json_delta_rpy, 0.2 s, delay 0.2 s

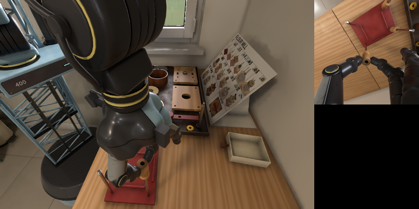R 785 -36 1060, 0 1 -100, 0 100 1, 17, tips 0 -22 175, 30 95 177, 0 18 178, -30 95 176. Camera 912 -141 1364, -46 60 -66, 81 59 -3

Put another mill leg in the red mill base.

{"arm": {"position": {"x": -0.6, "y": 0.0, "z": -5.1}, "grip": 0.02}}
